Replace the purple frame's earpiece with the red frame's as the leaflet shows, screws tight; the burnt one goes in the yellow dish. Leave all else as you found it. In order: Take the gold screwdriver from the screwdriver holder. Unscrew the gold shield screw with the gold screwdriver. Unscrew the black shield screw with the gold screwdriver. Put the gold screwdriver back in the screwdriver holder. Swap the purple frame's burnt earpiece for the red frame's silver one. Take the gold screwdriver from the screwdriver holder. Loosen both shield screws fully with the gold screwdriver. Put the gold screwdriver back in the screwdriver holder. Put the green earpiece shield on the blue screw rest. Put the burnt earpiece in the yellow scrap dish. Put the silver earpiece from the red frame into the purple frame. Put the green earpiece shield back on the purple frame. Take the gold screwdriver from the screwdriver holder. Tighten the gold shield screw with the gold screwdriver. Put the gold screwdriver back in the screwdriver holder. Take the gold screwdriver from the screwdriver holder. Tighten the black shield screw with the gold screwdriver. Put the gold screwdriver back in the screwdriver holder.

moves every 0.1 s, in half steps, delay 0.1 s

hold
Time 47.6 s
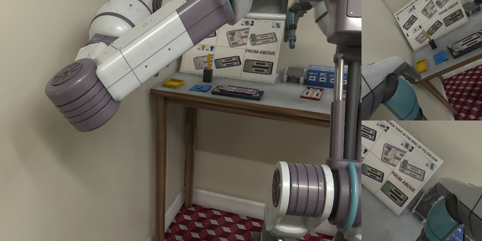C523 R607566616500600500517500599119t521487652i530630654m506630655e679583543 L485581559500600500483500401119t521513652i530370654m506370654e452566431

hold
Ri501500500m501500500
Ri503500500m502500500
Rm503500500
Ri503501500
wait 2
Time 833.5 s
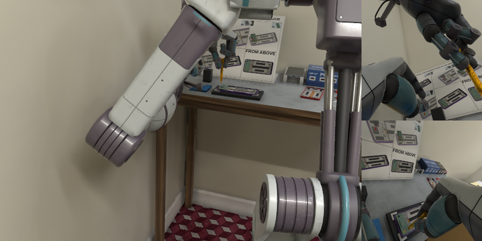C523 R541585596508600500595492529000t524546653i526569655m509556579e618506568 L521594622545536582504591458000t522455654i525429655m509446593e463601460

R500502500498534499500e476488496
R500502500500534500500e479492495
R499502502500532500500e479492495
R499504502498532499500e481496496
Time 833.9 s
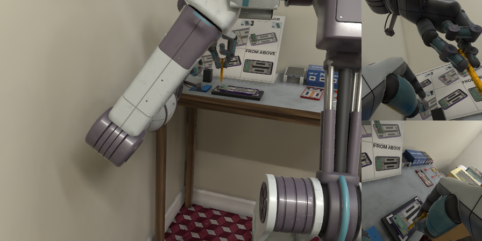C523 R541585596508600498600492504000t524546653i526569655m509556579e613503567 L521594622545536582504591458000t522455654i525429655m509446593e463601460

R500504503498534499500e485500497
R500502503499534502500e488502496
R499502502499534502500
R499504502500532500500e490504498
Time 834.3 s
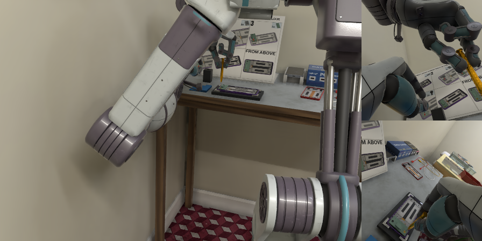C523 R541585596507600495597492479000t524546653i526569655m509556579e609503566 L521594622545536582504591458000t522455654i525429655m509446593e463601460

R500504500500532500500
R500502500500534500500e497506500
R502504501498534499500
R500504503500532500500
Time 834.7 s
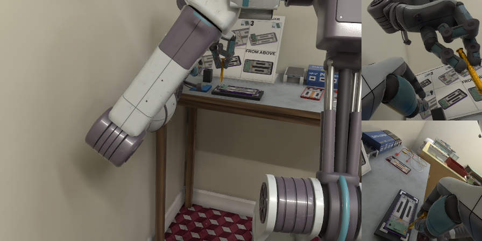C523 R541585596506600494589492456000t524546653i526569655m509556579e608504566 L521594622545536582504591458000t522455654i525429655m509446593e463601460

R500502503499532502500
R500504503499534502500
R502504501499534502500
R502502501500532500500
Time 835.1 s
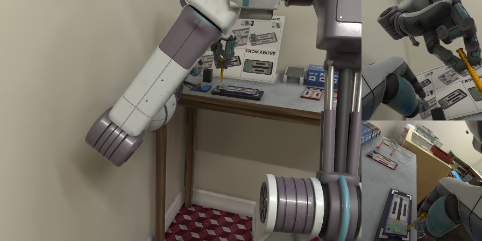C523 R541586596504600493575492435000t524547653i526569655m509556579e609507566 L521594622545536582504591458000t522455654i525429655m509446593e463601460

R502504501500532500500e515524503
R500504500499534502500e520536502
R502504501499534502500e523540502
R503504502500532500500
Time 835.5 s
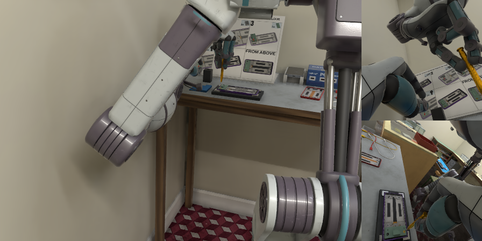C523 R541585596502600492557492418000t524546653i526569655m509556579e612512567 L521594622545536582504591458000t522455654i525429655m509446593e463601460

R502504501500530500500
R500504500499528502500
R500504503499522502500
R500504503499514502500
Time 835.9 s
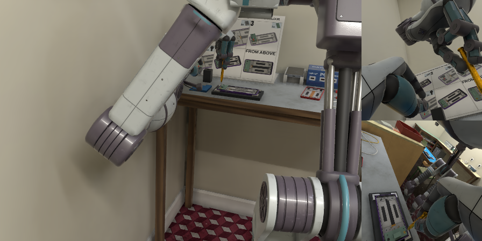C523 R541586596500600491538492408000t524546653i526569655m509556579e617516567 L521594622545536582504591458000t522455654i525429655m509446593e463601460

R499504502500508500500
hold
hold
hold
R502504501
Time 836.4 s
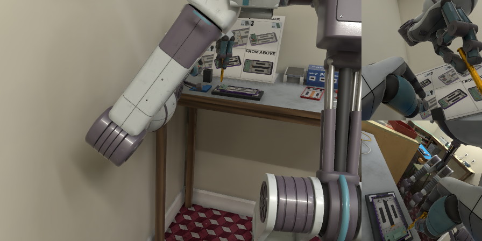C523 R541586597500600491533492406000t524546653i526569655m509556579e618516567 L521594622545536582504591458000t522455654i525429655m509446593e463601460

hold
R502504501500502500500
R502504501500506500500
R500504503500514500500
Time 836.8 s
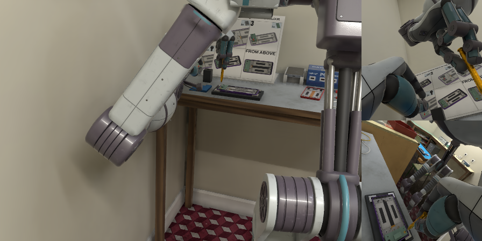C523 R541586597500600491531492405000t524546653i526569655m509556579e618517567 L521594622545536582504591458000t522455654i525429655m509446593e463601460

R500504503499520502500
R502504501499526502500
R503504500500530500500
R500502500500532500500
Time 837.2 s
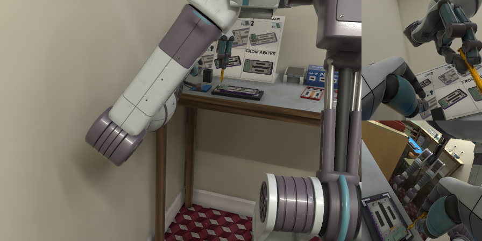C523 R541586597499600491516491402000t524546653i526569655m509556579e622518568 L521594622545536582504591458000t522455654i525429655m509446593e463601460

R502504501502532501500
R502504501500532503500
R503502502499534502500
R502504501499534502500
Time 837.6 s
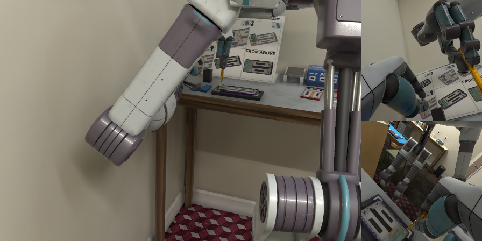C523 R541586597497600492492492401000t524546653i526569655m509556579e629519568 L521594622545536582504591458000t522455654i525429655m509446593e463601460

R502504501500532503500
R500504500500532503500
R502502501499534502500
R502502501500534500500
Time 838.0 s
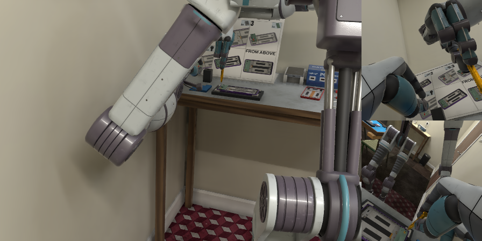C523 R541586597495600493468492406000t524546653i526569655m509556579e638521568 L521594622545536582504591458000t522455654i525429655m509446593e463601460

R502504501502532501500
R502504501500532503500
R502502501499532502500
R502502501499532502500
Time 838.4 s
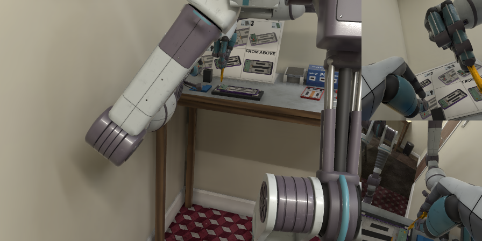C523 R541586597494600495445492417000t524546653i526569655m509556579e647521568 L521594622545536582504591458000t522455654i525429655m509446593e463601460

R502504501500534503500
R503502500502534501500
R503502500502532501500
R502502501500532503500
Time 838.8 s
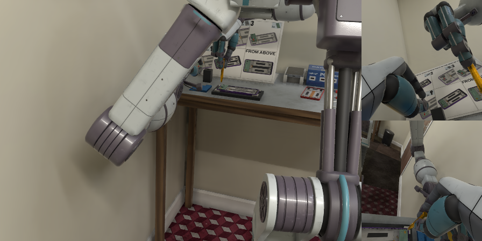C523 R541585597493600496427492432000t524546653i526569655m509556579e656521567 L521594622545536582504591458000t522455654i525429655m509446593e463601460

R502502501500532503500
R503502500502532501500
R501502498502532501500
R502502501502534501500
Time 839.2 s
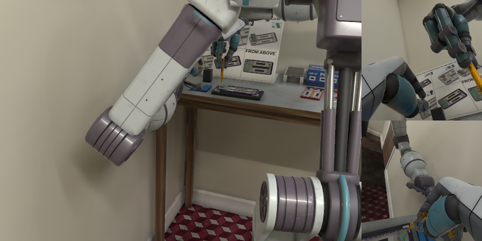C523 R541586597492600498413492452000t524546653i526569655m509556579e664520565 L521594622545536582504591458000t522455654i525429655m509446593e463601460

R502502501500534500500
R502502501500530503500
R500502500500528503500
R503502500502524501500
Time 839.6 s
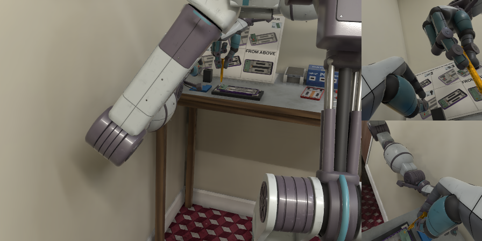C523 R541586597491600500404492474000t524546653i526569655m509556579e671516564 L521594622545536582504591458000t522455654i525429655m509446593e463601460

R503502500502518501500
R500502500502510501500
hold
hold
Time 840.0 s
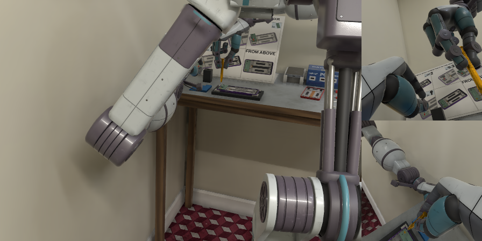C523 R541586597491600501401491485000t524546653i526569655m509556579e674512563 L521594622545536582504591458000t522455654i525429655m509446593e463601460

R500502500500500500500
hold
hold
hold
R502502501501494498500
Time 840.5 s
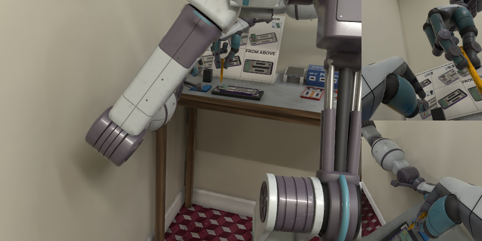C523 R541586597491600501401491486000t524546653i526569655m509556579e674512563 L521594622545536582504591458000t522455654i525429655m509446593e463601460

R500504500501488498500
R500504500502480501500
R500504500500474500500
R500504503500470500500
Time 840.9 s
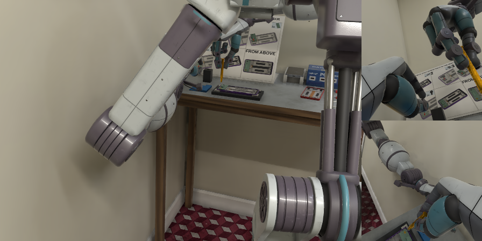C523 R541586597491600501403491476000t524546653i526569655m509556579e672514564 L521594622545536582504591458000t522455654i525429655m509446593e463601460

R499504502500466500500
R500504500500466500500
R500504500501466498500
R500504503501466498500
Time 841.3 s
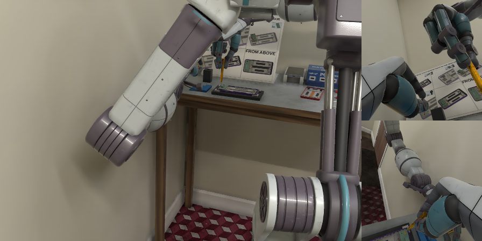C523 R541586597491600498412491454000t524546653i526569655m509556579e667519564 L521594622545536582504591458000t522455654i525429655m509446593e463601460

R499504502501466498500
R500504500500464500500
R500504500500464500500
R500504500501466498500
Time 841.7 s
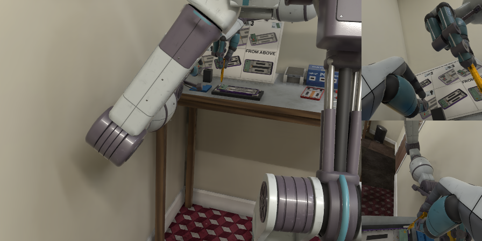C523 R541586597491600496426491433000t524546653i526569655m509556579e660522566 L521594622545536582504591458000t522455654i525429655m509446593e463601460

R497502500501466498500
R498502499501466498500
R498504499501466498500
R500502500501464498500
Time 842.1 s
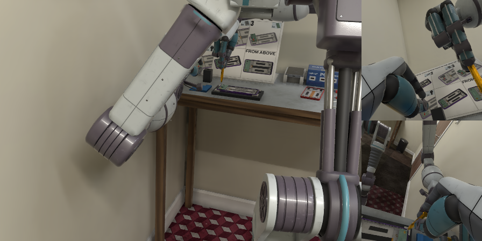C523 R541586597492600495444491417000t524546653i526569655m509556579e651522567 L521594622545536582504591458000t522455654i525429655m509446593e463601460

R499502502501464498500
R497504500500466497500
R498504499500466497500
R500504500501464498500
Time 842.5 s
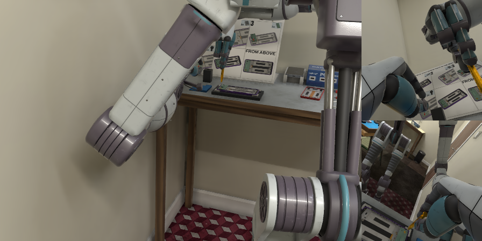C523 R541586597494600493467491406000t524546653i526569655m509556579e641521568 L521594622545536582504591458000t522455654i525429655m509446593e463601460

R500504500500466500500
R499504502500466500500
R497504500501464498500
R498504499501464498500
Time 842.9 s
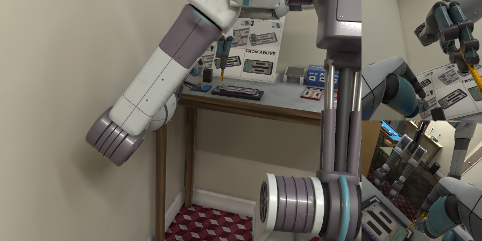C523 R541586597496600491491491401000t524546653i526569655m509556579e632520568 L521594622545536582504591458000t522455654i525429655m509446593e463601460

R500502500501466498500
R500502500501466498500
R500504500501466498500
R500504500500464500500
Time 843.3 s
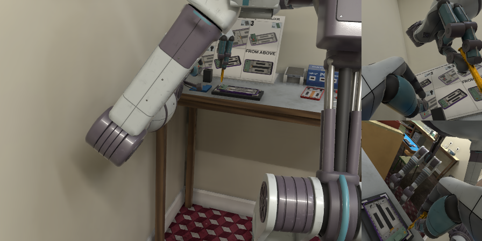C523 R541586597498600491516491402000t524546653i526569655m509556579e624519568 L521594622545536582504591458000t522455654i525429655m509446593e463601460

R500502500500464500500
R500502500501466498500
R498504499501466498500
R498504499501466498500
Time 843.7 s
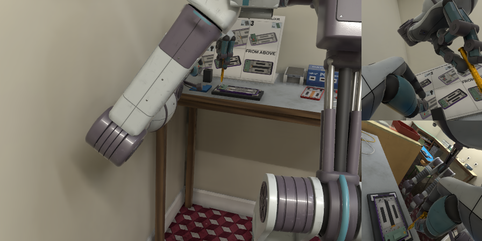C523 R541586597500600491540491409000t524546653i526569655m509556579e617517567 L521594622545536582504591458000t522455654i525429655m509446593e463601460

R498504499500464500500e478480500
R500504500500464500500e480472501
R500504500500466500500e480470498
R500502500500466500500
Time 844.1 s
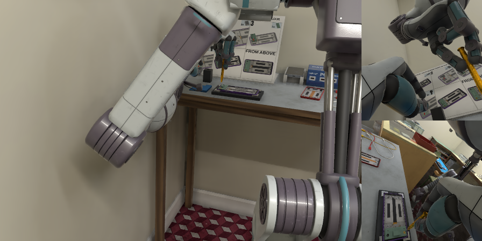C523 R541586596502600491561492421000t524547653i526570655m509556579e613513567 L521594622545536582504591458000t522455654i525429655m509446593e463602460

R500504500501466498500e483474496
R500504500501466498500
R498504499500464500500
R498504499500464500500
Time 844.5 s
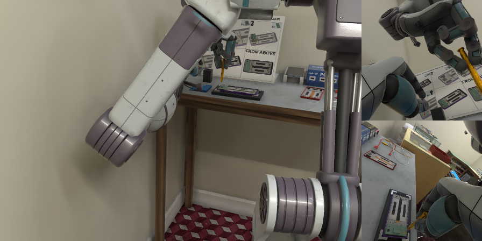C523 R541586596505600492578492439000t524547653i526570655m509556579e609508566 L521594622545536582504591458000t522455654i525429655m509446593e463602460

R500504500500466500500
R500504500500468500500
R500504500500472500500
R500504500500478500500
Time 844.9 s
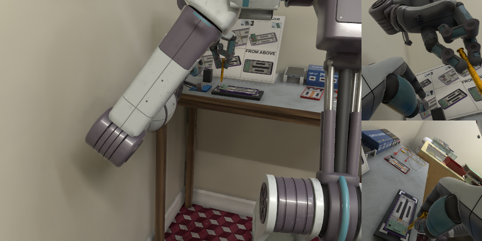C523 R541586596506600493591492459000t524547653i526570655m509556579e608505566 L521594622545536582504591458000t522455654i525429655m509446593e463601460

R500504500500484500500
R502504501500490500500
hold
hold
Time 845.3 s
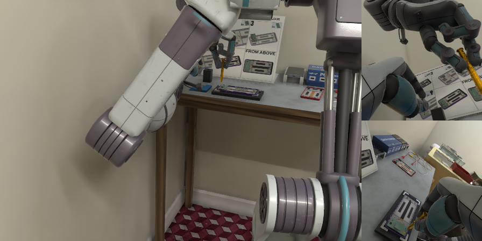C523 R541586596507600494594492468000t524547653i526570655m509556579e608503566 L521594622545536582504591458000t522455654i525429655m509446593e463601460

R499504502
hold
hold
R500504500500494500500
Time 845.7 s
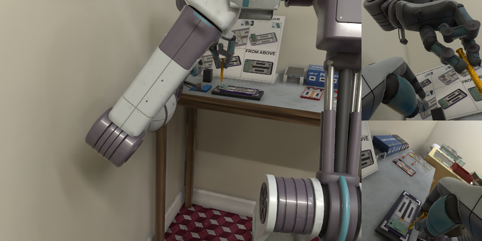C523 R541586596507600494594492468000t524547653i526570655m509556579e608503566 L521594622545536582504591458000t522455654i525429655m509446593e463601460

R500504500500488500500
R502504501500480500500e509504501
R503504500500474500500
R501506498500470500500e512504504
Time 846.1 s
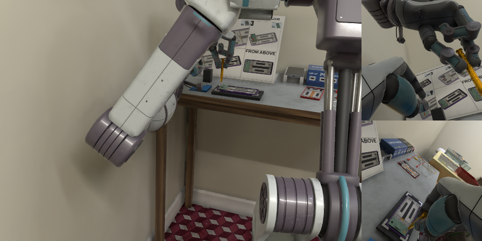C523 R541586596507600495597492478000t524547653i526570655m509556579e608503566 L521594622545536582504591458000t522455654i525429655m509446593e463601460

R500504500500466500500e513506502
R498504499500464500500e515508503
R498504499500464500500e518506503
R501504498500466500500e521510505
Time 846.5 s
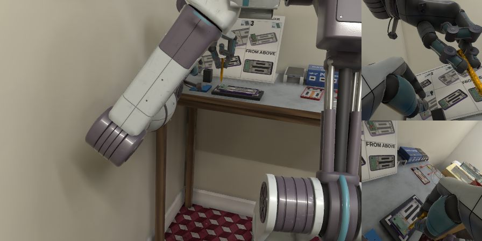C523 R541586596508600497600492502000t524547653i526570655m509556579e611503567 L521594622545536582504591458000t522455654i525429655m509446593e463601460

R502504501500466500500e524510504
R500504500500466500500e524514504
R500504500500464500500e525514503
R500504500500464500500e527514504
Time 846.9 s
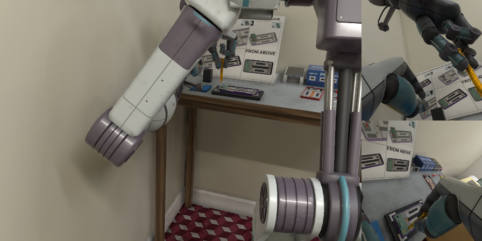C523 R541586596509600499596492527000t524547653i526570655m509556579e615505568 L521594622545536582504591458000t522455654i525429655m509446593e463601460

R500504500500466500500e528516505
R500504500500466500500e531520505
R502504501500466500500e535520502
R502504501500464500500e535522502
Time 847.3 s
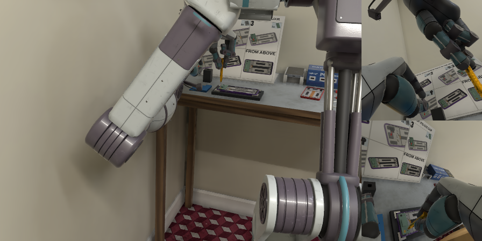C523 R541585597509600501586492550000t524546653i526570655m509556579e621508569 L521594622545536582504591458000t522455654i525429655m509446593e463602460

R503504500500464500500e538526502
R500504500500466500500e539528500
R500504500499466502500e539526500
R502504501500466500500
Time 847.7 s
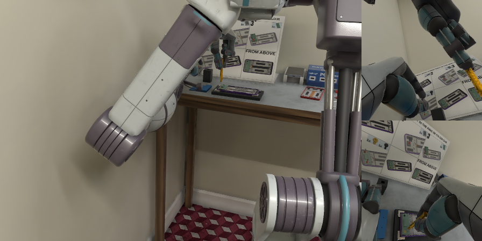C523 R541586597508600503571492570000t524547653i526570655m509556579e628513569 L521594622545536582504591458000t522455654i525429655m509446593e463601460

R503504500502464501500e539512500
R502504501502464501500e543522498
R502504501499466502500e543516498
R502504501499466502500e542512500
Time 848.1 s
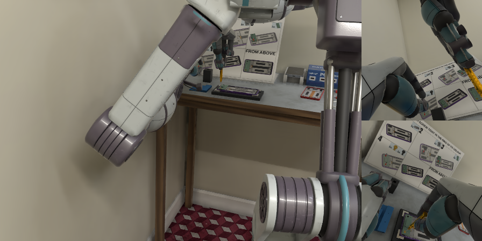C523 R541586597507600505550492586000t524547653i526570655m509556579e636516569 L521594622545536582504591458000t522455654i525429655m509446593e463601460

R504504501500466500500
R503504500500464500500
R502504501500464500500
R502504501500466500500e541492497
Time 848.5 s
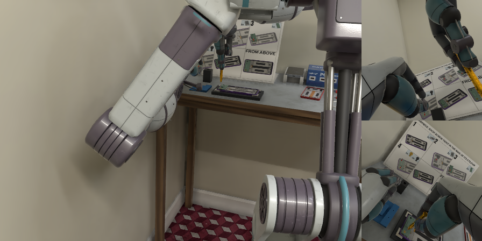C523 R542586597505600507527492596000t524547653i526570655m509556579e644515569 L521594622545536582504591458000t522455654i525429655m509446593e463602460

R502504501500466500500
R502504501499466502500
R502504501499464502500
R503504500499464502500
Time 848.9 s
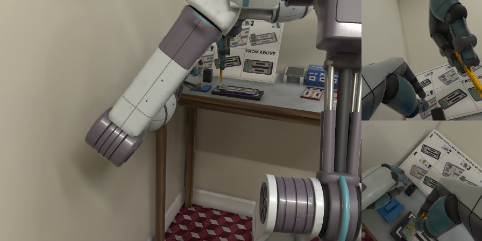C523 R541586597504600508503492600000t524547653i526570655m509556579e652513568 L521594622545536582504591458000t522455654i525429655m509446593e463601460

R503504500499466502500e546512490
R502504501502466501500
R502504504502466501500
R503504502499464502500
